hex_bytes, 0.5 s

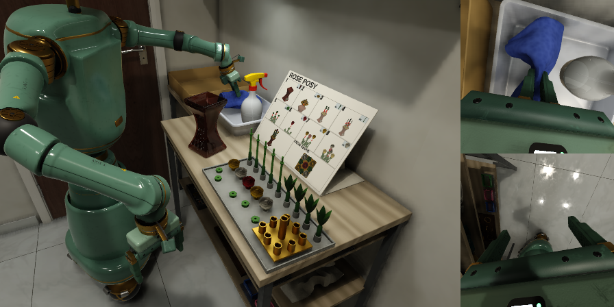R -164 599 457, 0 100 0, -67 0 -74, 110. L 39 491 1302, 35 92 15, 42 -1 -91, 12. Base. Camera 1393, 1 53 84, 100 -1 0

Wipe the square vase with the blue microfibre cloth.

80080080080080080000085B7FA71D800800800F09800800800
